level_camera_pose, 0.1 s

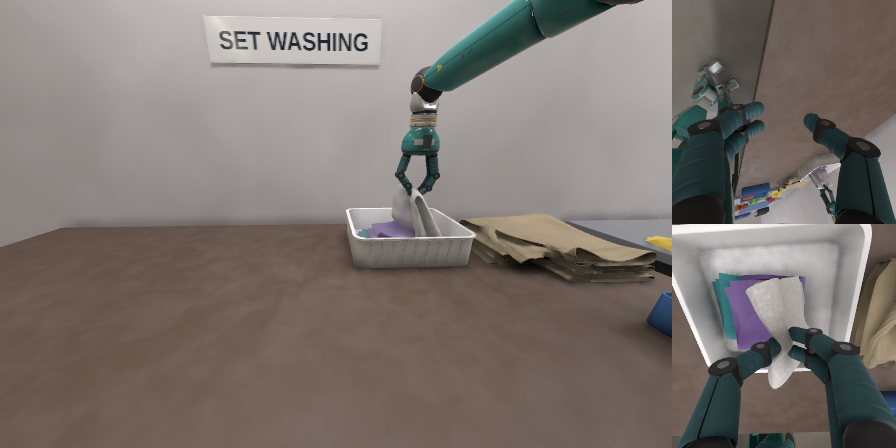R 204 116 574, 0 100 0, 100 0 4, 5, tips 0 -10 144, 12 12 146, -12 11 146. L -459 99 -3, 24 91 35, -31 -27 91, 44, tips 0 31 145, 12 -30 147, -12 -30 147. Base. Head -42 20. Camera 282, 0 34 94, 100 0 0
R551529394500600500600500504005t500500500i500500500m500500500 L385525249524591535469473591044t500500500i500500500m500500500 B500500500 E500500

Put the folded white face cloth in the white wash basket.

R547531394500600500600500504000t500512495i500489496m500491496 Lt500499500
